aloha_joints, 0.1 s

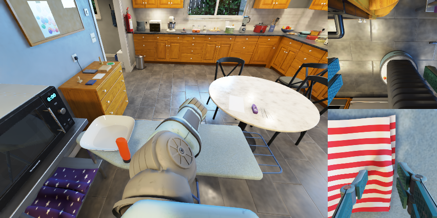R joints -54 65 28 -42 50 -31, -73 -692 916, -2 -5 -100, -86 -50 4, 46. L joints 69 0 46 0 -115 0, 552 212 1132, 0 0 -100, 0 -100 0, 120. Torso joints 501. Camera 28 -86 1592, 7 -78 -62, -100 -8 0
[1.198, 0.000, 0.805, 0.000, -2.003, 0.000, 1.00, -0.950, 1.134, 0.494, -0.741, 0.873, -0.548, 0.39, 0.501]

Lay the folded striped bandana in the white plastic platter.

[1.199, 0.000, 0.803, 0.000, -2.002, 0.000, 1.00, -0.962, 1.147, 0.490, -0.769, 0.881, -0.523, 0.49, 0.501]
